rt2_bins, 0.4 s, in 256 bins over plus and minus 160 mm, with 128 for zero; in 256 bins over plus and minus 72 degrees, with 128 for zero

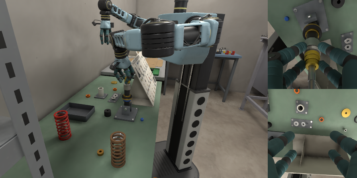R 378 -341 390, 0 0 -100, -39 -92 0, 57, tips 19 -36 131, 19 37 131, -19 37 131, -19 -37 131. L 332 -2 233, -20 -17 -96, 66 -75 0, 17, tips 19 16 131, 19 -16 131, -19 -18 131, -19 17 131. Base. Camera 522 731 511, -29 -87 -40, -95 30 3

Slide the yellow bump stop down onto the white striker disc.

0 128 128 128 128 128 128 125 128 128 128 128 128 128 128 128 128 128 128 128 128 128 128 128 128 128 163 128 138 128 128 118 128 128 116 131 128 140 130 128 128 128
